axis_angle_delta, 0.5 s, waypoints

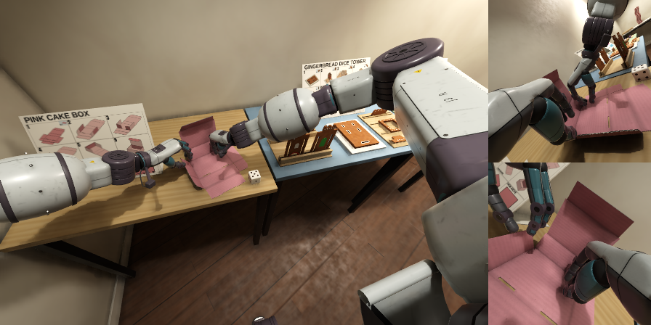R 746 -95 26, 16 7 -98, 90 39 17, 9, tips 21 44 154, 30 73 154, 6 73 155. L 699 55 81, 29 -36 -89, -56 69 -46, 21, tips 19 -34 154, 30 -75 154, 6 -76 155. Base. Camera 146 -23 642, 62 -20 -76, -31 -95 0

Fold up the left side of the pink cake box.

right position: 0.1 -0.1 -1.1; rotation: 0.22 -0.77 -0.60 0.2; gripper: 1.9; thumb: 0.1 -1.0 0.2; index: 0.0 0.0 0.0; middle: 0.0 0.0 0.0
left position: 0.2 -0.3 -0.6; rotation: -1.00 -0.08 -0.04 0.5; gripper: 1.4; thumb: 0.7 -0.7 -0.1; index: 0.0 0.1 0.0
